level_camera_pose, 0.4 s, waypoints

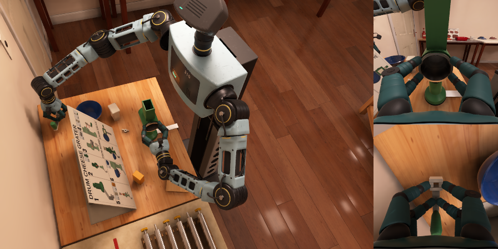R -505 1247 773, 0 100 0, 100 0 3, 17, tips 19 -16 130, 19 18 130, -19 8 127, -19 -7 127. L -54 1161 679, -36 0 93, 93 -1 36, 50, tips 19 33 130, 19 -33 131, -19 -33 131, -19 33 131. Base. Camera 1301, 7 85 52, 100 -8 0
R374812443500600500600500503017t500500500i500500500m500500500r500500500 L486790420464500593593499536050t500500500i500500500m500500500r500500500 B500500500

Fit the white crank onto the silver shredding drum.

R373808440502599490600497493003t500520491i500469483m500483491r500515492 L486790420464500593593499536035t499479495i504533489m504533489r504467489
